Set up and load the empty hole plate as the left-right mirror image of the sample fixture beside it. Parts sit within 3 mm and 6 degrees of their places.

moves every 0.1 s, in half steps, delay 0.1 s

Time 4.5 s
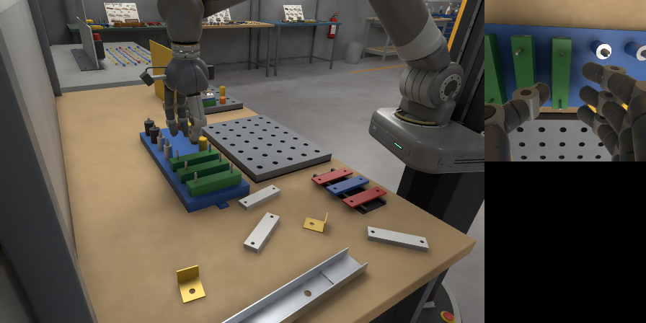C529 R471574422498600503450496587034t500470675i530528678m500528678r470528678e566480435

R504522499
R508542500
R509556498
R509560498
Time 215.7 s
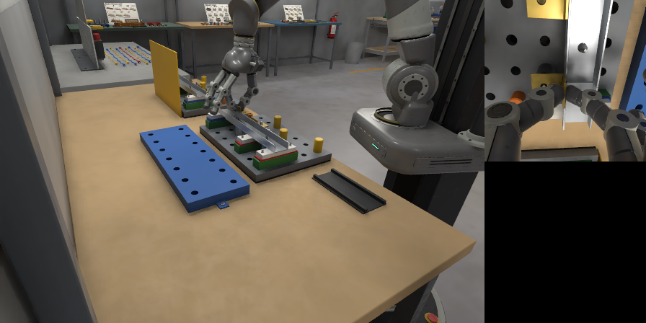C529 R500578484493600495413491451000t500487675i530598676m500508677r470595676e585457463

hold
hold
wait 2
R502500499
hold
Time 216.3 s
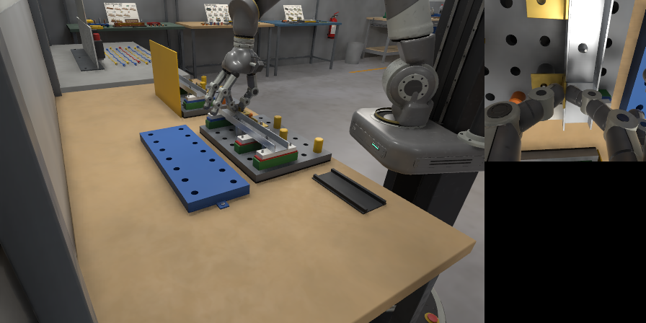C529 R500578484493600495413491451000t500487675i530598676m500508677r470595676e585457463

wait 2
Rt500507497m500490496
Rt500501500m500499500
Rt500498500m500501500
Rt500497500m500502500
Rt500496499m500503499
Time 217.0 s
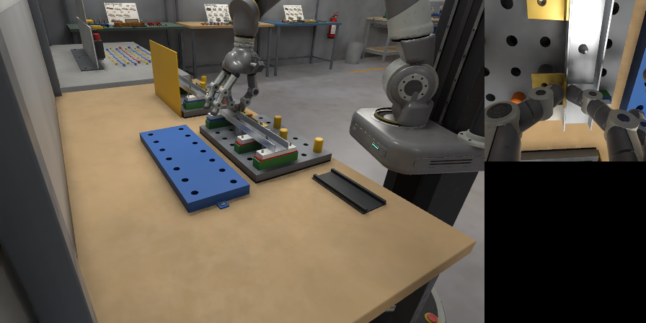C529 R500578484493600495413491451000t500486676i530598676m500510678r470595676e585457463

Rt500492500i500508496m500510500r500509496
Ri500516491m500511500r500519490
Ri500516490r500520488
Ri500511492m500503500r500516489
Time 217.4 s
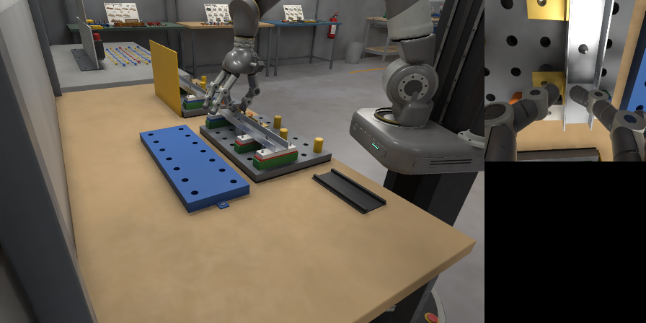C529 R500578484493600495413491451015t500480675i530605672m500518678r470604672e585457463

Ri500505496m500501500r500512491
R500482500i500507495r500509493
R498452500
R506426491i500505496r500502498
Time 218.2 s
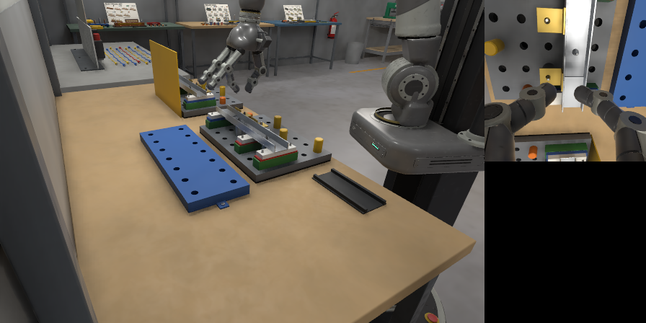C529 R505559479492600495414491451020t500477676i530622659m500521678r470622659e599453459

R562474419
R564476419
R562476419
R560476418
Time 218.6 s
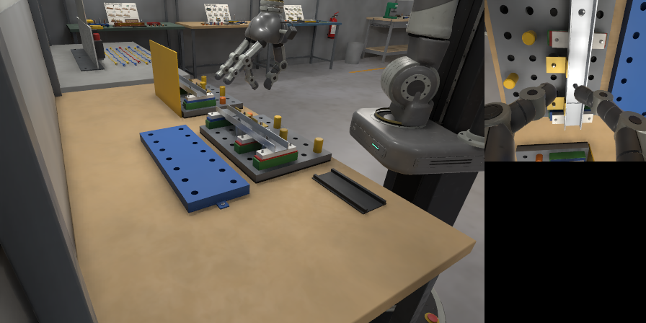C529 R518553461492600496413491451020t500477676i530624657m500521678r470622659e617452454

R559476420
R546482441
R521494472
R503500495
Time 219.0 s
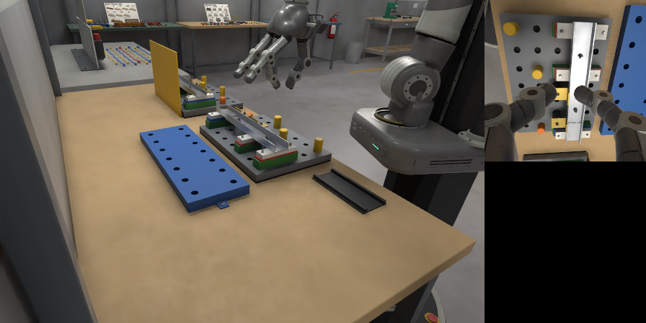C529 R530547445492600496413491451020t500477676i530624657m500521678r470622659e631453452

hold
hold
hold
hold
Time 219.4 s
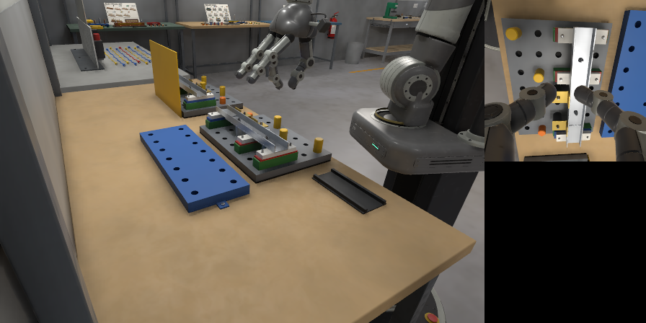C529 R531547444492600495413491451020t500477676i530624657m500521678r470622659e631453452

hold
hold
hold
hold
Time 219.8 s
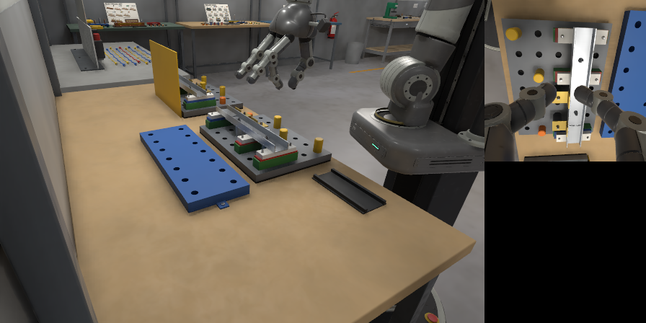C529 R531547444493600495413491451020t500477676i530624657m500521678r470622659e631453452

hold
hold
hold
hold
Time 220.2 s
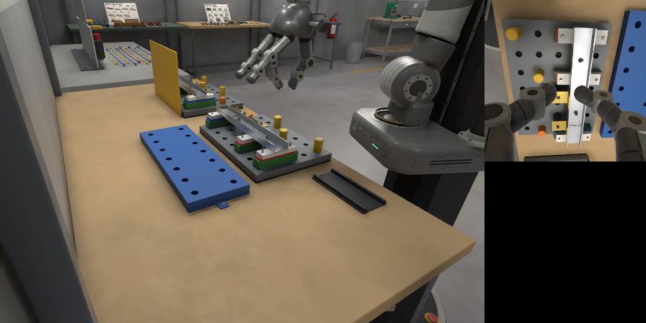C529 R531547444493600495413491451020t500477676i530624657m500521678r470622659e631453452

done
